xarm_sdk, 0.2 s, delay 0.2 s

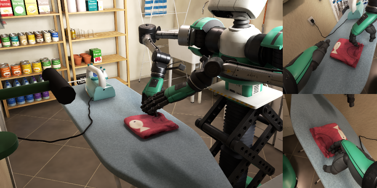R 418 -72 906, -16 -3 -99, 86 49 -15, 52, tips 15 13 125, 21 81 126, 4 80 125, -12 81 122, -28 83 110. L 479 114 987, -6 -18 -98, -78 62 -6, 30, tips 56 -104 74, 27 -144 97, 5 -153 102, -17 -145 97, -40 -123 85. Base. Camera 963 750 1388, -45 -80 -38, -87 50 -2
right.set_servo_cartesian([417.7, -72.4, 905.7, -171.3, -3.1, 119.2])
right.set_gripper_position(461)
right.move_thumb(14.9, 13.5, 124.5)
right.move_index(21.2, 80.7, 125.6)
right.move_middle(4.3, 80.3, 125.2)
right.move_ring(-12.5, 80.8, 121.8)
right.move_little(-27.8, 82.6, 109.7)
left.set_servo_cartesian([479.2, 114.4, 987.0, -176.2, -9.9, -128.9])
left.set_gripper_position(261)
left.move_thumb(55.6, -103.8, 74.0)
left.move_index(26.7, -143.5, 96.6)
left.move_middle(4.7, -153.1, 102.2)
left.move_ring(-17.2, -144.8, 97.3)
left.move_little(-39.8, -123.3, 85.0)
base.move(0.0, 0.0, 0.0)

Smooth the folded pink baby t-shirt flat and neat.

right.set_servo_cartesian([413.6, -73.0, 909.5, -171.1, -2.7, 119.8])
right.move_thumb(14.5, 13.7, 124.7)
right.move_index(21.2, 79.7, 125.6)
right.move_middle(3.3, 80.3, 126.1)
right.move_ring(-12.4, 80.5, 121.8)
right.move_little(-27.3, 82.0, 109.6)
left.set_gripper_position(262)
left.move_thumb(56.0, -104.5, 74.1)
left.move_index(26.6, -143.5, 96.6)
left.move_middle(4.4, -152.9, 102.5)
left.move_ring(-17.0, -143.9, 98.0)
left.move_little(-39.8, -123.1, 84.8)
base.move(0.1, 0.0, 0.0)
